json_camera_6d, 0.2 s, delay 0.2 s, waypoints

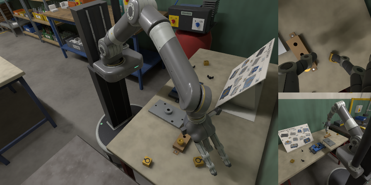R 251 206 687, 30 68 67, 35 57 -74, 40, tips 0 -33 176, 30 123 159, 0 31 178, -30 124 157. Base. Camera 725, -10 -74 -66
{"arm": {"position": [0.251, 0.206, 0.687], "rotation": [0.888, -0.454, 0.069, 0.350, 0.572, -0.742], "gripper": 0.040, "thumb": [0.000, -0.033, 0.176], "index": [0.030, 0.123, 0.159], "middle": [0.000, 0.031, 0.178], "ring": [-0.030, 0.124, 0.157]}, "base": [0.000, 0.000, 0.000]}

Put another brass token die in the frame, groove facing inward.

{"arm": {"position": [0.245, 0.250, 0.662], "rotation": [0.851, -0.510, 0.130, 0.432, 0.536, -0.725], "gripper": 0.040, "thumb": [0.000, -0.033, 0.176], "index": [0.030, 0.125, 0.156], "middle": [0.000, 0.031, 0.178], "ring": [-0.030, 0.124, 0.158]}, "base": [0.000, 0.000, 0.000]}
